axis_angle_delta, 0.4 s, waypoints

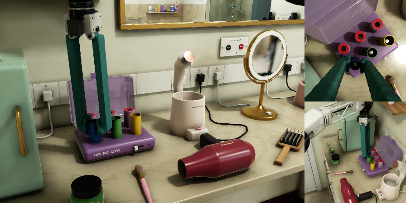R 997 486 99, 5 -5 -100, -67 -74 0, 32. Camera 220 652 429, 86 -39 -32, -41 -91 0

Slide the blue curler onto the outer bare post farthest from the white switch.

position: 0.0 0.0 0.0; rotation: 0.95 -0.24 0.19 0.1; gripper: 4.3
